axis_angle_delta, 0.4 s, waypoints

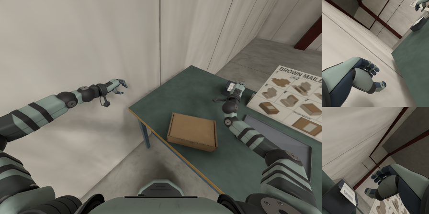R 658 -469 1021, 68 -51 -53, 43 -31 85, 28, tips 13 19 104, 18 59 105, 3 59 105, -11 60 102. L 621 223 1044, 45 -33 -83, -67 48 -56, 30, tips 13 -18 104, 17 -61 106, 3 -61 105, -10 -61 102. Base. Head 0 50. Camera 132 0 1469, 64 0 -77, 0 -100 0

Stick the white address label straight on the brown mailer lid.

right position: 3.2 -3.4 -6.8; rotation: -0.54 -0.58 -0.61 0.9; gripper: 2.8; thumb: 0.0 0.0 0.0; index: 0.0 0.0 0.0; middle: 0.0 0.0 0.0; ring: 0.0 0.0 0.0
left position: 0.0 0.0 0.0; rotation: 0.08 -0.99 0.13 0.1; gripper: 3.0; thumb: 0.0 0.0 0.0; index: 0.0 0.0 0.0; middle: 0.0 0.1 0.0; ring: 0.0 0.0 0.0
base: 0.0 0.0 0.0
head: -0.1 -0.1
